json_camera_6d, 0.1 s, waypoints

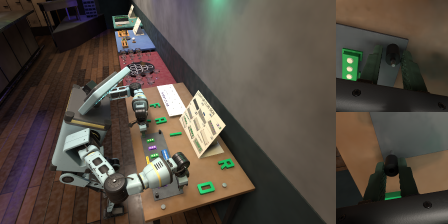R 67 403 1016, 3 78 62, -27 -59 76, 19. L -184 170 1377, 1 79 62, -26 -59 76, 29. Base. Camera 1018, -2 -78 -62
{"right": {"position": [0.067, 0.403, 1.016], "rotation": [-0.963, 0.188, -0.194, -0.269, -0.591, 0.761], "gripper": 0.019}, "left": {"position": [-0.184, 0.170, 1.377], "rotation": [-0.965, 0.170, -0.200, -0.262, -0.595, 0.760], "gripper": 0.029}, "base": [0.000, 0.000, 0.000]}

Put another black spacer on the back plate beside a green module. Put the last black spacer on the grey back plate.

{"right": {"position": [0.067, 0.406, 1.018], "rotation": [-0.961, 0.187, -0.201, -0.274, -0.589, 0.760], "gripper": 0.000}, "left": {"position": [-0.184, 0.169, 1.378], "rotation": [-0.964, 0.173, -0.203, -0.266, -0.593, 0.760], "gripper": 0.029}, "base": [-0.001, 0.001, 0.000]}
